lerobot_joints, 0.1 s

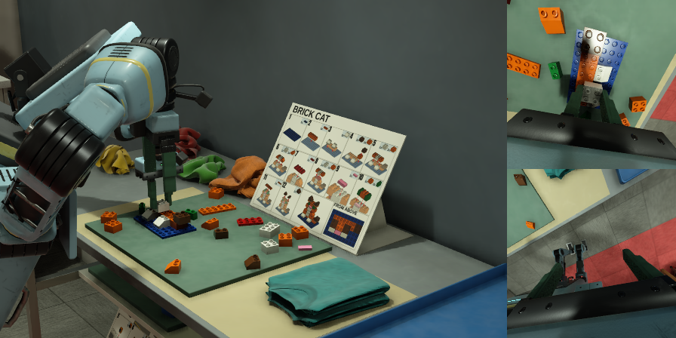R joints 27 125 46 120 -40 101 -129, 317 -294 1139, 0 0 -100, 0 -100 0, 110. L joints 127 58 -94 114 -87 89 -22, 473 277 869, -1 0 -100, -98 -19 1, 31. Torso joints 332. Base. Camera -59 -1663 1613, 36 88 -31, 92 -38 -1
{"right_j1.pos": 27.2, "right_j2.pos": 124.5, "right_j3.pos": 46.4, "right_j4.pos": 119.8, "right_j5.pos": -39.7, "right_j6.pos": 100.6, "right_j7.pos": -128.8, "right_grip.pos": 100, "left_j1.pos": 127.4, "left_j2.pos": 57.6, "left_j3.pos": -94.1, "left_j4.pos": 114.2, "left_j5.pos": -86.9, "left_j6.pos": 89.1, "left_j7.pos": -22.3, "left_grip.pos": 28, "t1.pos": 331.7, "forward.pos": 0.0, "left.pos": 0.0, "turn_left.pos": 0.0}

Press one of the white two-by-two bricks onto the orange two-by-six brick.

{"right_j1.pos": 27.2, "right_j2.pos": 124.5, "right_j3.pos": 46.5, "right_j4.pos": 119.8, "right_j5.pos": -39.7, "right_j6.pos": 100.6, "right_j7.pos": -128.8, "right_grip.pos": 100, "left_j1.pos": 127.3, "left_j2.pos": 57.6, "left_j3.pos": -94.1, "left_j4.pos": 114.2, "left_j5.pos": -87.1, "left_j6.pos": 89.0, "left_j7.pos": -22.2, "left_grip.pos": 0, "t1.pos": 331.8, "forward.pos": 0.0, "left.pos": 0.1, "turn_left.pos": 0.0}
